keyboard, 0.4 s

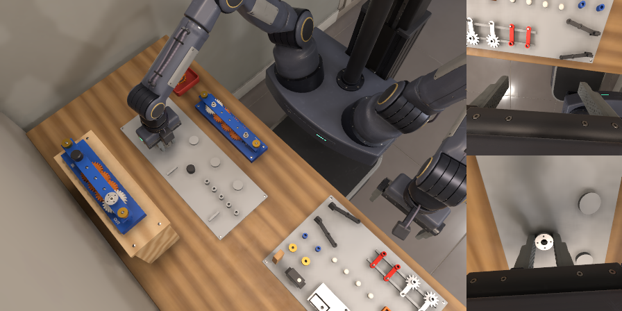R -237 970 474, 0 100 0, 74 0 67, 27. L 323 821 214, 0 100 0, -70 0 71, 110. Base. Camera 990, -4 91 41, 100 4 0

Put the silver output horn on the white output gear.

R> d21 r35 w16 x6
